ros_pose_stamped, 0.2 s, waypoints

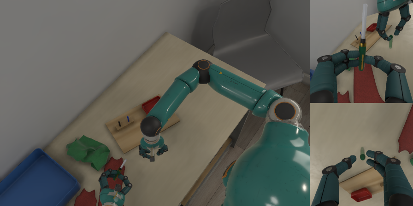R 470 -1 838, 0 -1 -100, 85 53 0, 23, tips 0 -21 146, 12 19 147, -12 20 146. L 539 153 891, 41 -85 -34, -88 -27 -40, 7, tips 0 13 129, 12 -11 130, -12 -11 130. Base. Camera 182 417 2010, 29 -46 -84, -88 -48 -4
right_pose: {position: {x: 0.4701, y: -0.0008, z: 0.8378}, orientation: {x: 0.486, y: 0.874, z: -0.001, w: 0.003}}
right_gripper: {position: 0.0233}
right_thumb: {thumb_x: 0.0000, thumb_y: -0.0208, thumb_z: 0.1457}
right_index: {index_x: 0.0115, index_y: 0.0195, index_z: 0.1465}
right_middle: {middle_x: -0.0115, middle_y: 0.0198, middle_z: 0.1465}
left_pose: {position: {x: 0.5394, y: 0.1530, z: 0.8911}, orientation: {x: 0.582, y: -0.574, z: 0.543, w: 0.192}}
left_gripper: {position: 0.0072}
left_thumb: {thumb_x: 0.0000, thumb_y: 0.0134, thumb_z: 0.1288}
left_index: {index_x: 0.0115, index_y: -0.0109, index_z: 0.1298}
left_middle: {middle_x: -0.0115, middle_y: -0.0109, middle_z: 0.1299}
base: {forward: 0.0000, left: 0.0000, turn_left: 0.000}

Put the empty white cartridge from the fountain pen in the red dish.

right_pose: {position: {x: 0.4768, y: 0.0021, z: 0.8628}, orientation: {x: 0.509, y: 0.860, z: 0.039, w: -0.002}}
right_gripper: {position: 0.0236}
right_thumb: {thumb_x: 0.0000, thumb_y: -0.0215, thumb_z: 0.1453}
right_index: {index_x: 0.0115, index_y: 0.0193, index_z: 0.1465}
right_middle: {middle_x: -0.0115, middle_y: 0.0197, middle_z: 0.1465}
left_pose: {position: {x: 0.5393, y: 0.1530, z: 0.8908}, orientation: {x: 0.582, y: -0.574, z: 0.543, w: 0.192}}
left_gripper: {position: 0.0000}
left_thumb: {thumb_x: 0.0000, thumb_y: 0.0012, thumb_z: 0.1214}
left_index: {index_x: 0.0115, index_y: -0.0006, index_z: 0.1239}
left_middle: {middle_x: -0.0115, middle_y: -0.0007, middle_z: 0.1245}
base: {forward: 0.0000, left: -0.0002, turn_left: 0.000}
